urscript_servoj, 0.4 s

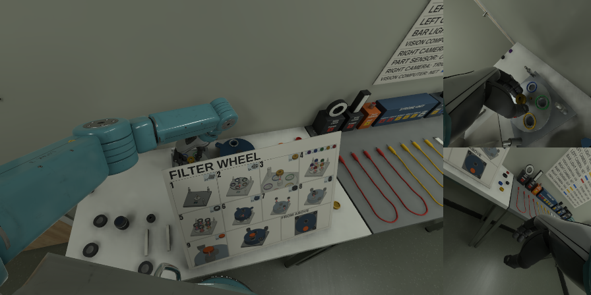R joints -52 10 56 128 70 -60 -38, 142 -466 86, 0 0 -100, 100 0 0, 44, tips 15 17 124, 24 76 126, 7 77 125. L joints 65 10 -81 57 51 -112 160, 486 186 53, 0 0 -100, 40 -92 0, 28, tips 15 -25 125, 24 -68 125, 6 -68 125. Torso joints 368. Base. Head 10 52. Camera 122 14 617, 60 11 -79, 18 -98 0
servoj([-0.9146, 0.1704, 0.9692, 2.2412, 1.2198, -1.0520, -0.6592]) # right
rq_move(138) # right
set_thumb([0.015, 0.017, 0.124]) # right
set_index([0.024, 0.076, 0.126]) # right
set_middle([0.007, 0.077, 0.125]) # right
servoj([1.1377, 0.1727, -1.4145, 0.9887, 0.8986, -1.9612, 2.7957]) # left
rq_move(180) # left
set_thumb([0.015, -0.025, 0.125]) # left
set_index([0.024, -0.068, 0.125]) # left
set_middle([0.006, -0.068, 0.125]) # left
set_torso([0.368])
set_base([0.000, 0.000, 0.0000])
set_head([0.1806, 0.9094])

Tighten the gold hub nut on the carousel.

rq_move(137) # right
set_thumb([0.015, 0.018, 0.124]) # right
servoj([1.1374, 0.2184, -1.4619, 1.1076, 0.8566, -1.9397, 2.7090]) # left
rq_move(218) # left
set_thumb([0.015, -0.031, 0.125]) # left
set_index([0.024, -0.058, 0.125]) # left
set_middle([0.006, -0.058, 0.125]) # left
